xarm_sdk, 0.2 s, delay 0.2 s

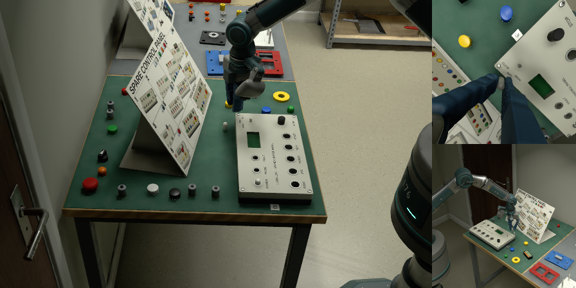R 579 -344 96, 0 -1 -100, -39 92 -1, 12. Base. Camera 784 797 911, -10 -76 -64, -99 10 4
arm.set_servo_cartesian([578.7, -344.0, 95.5, -179.4, -0.1, -156.8])
arm.set_gripper_position(116)
base.move(0.0, 0.0, 0.0)

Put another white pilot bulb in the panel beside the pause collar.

arm.set_servo_cartesian([564.0, -241.3, 101.4, -180.0, -0.2, -151.8])
arm.set_gripper_position(3)
